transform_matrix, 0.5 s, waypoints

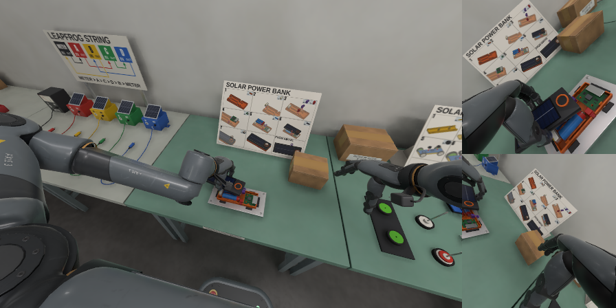R 437 -270 183, 0 0 -100, 94 34 0, 96, tips 17 -13 122, 29 106 123, 6 107 125, -18 107 121. L 461 115 72, 0 0 -100, -97 24 0, 53, tips 17 -11 123, 27 -80 124, 6 -80 124, -14 -43 56. Base. Camera 128 17 594, 66 14 -74, 21 -98 0
right matrix: -0.341 0.940 0.001 0.437 0.940 0.341 -0.001 -0.270 -0.001 0.001 -1.000 0.183; gripper: 0.096; thumb: 0.017 -0.013 0.122; index: 0.029 0.106 0.123; middle: 0.006 0.107 0.125; ring: -0.018 0.107 0.121
left matrix: -0.245 -0.970 -0.002 0.461 -0.970 0.245 0.001 0.115 -0.001 0.003 -1.000 0.072; gripper: 0.053; thumb: 0.017 -0.011 0.123; index: 0.027 -0.080 0.124; middle: 0.006 -0.080 0.124; ring: -0.014 -0.043 0.056
base: 0.000 0.000 0.000

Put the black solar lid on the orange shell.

right matrix: -0.341 0.940 0.001 0.436 0.940 0.341 0.000 -0.270 0.000 0.001 -1.000 0.183
left matrix: -0.062 -0.998 -0.004 0.437 -0.998 0.062 0.007 0.064 -0.007 0.004 -1.000 0.068; gripper: 0.038; thumb: 0.018 -0.028 0.122; index: 0.026 -0.072 0.124; middle: 0.006 -0.072 0.123; ring: -0.013 -0.042 0.057
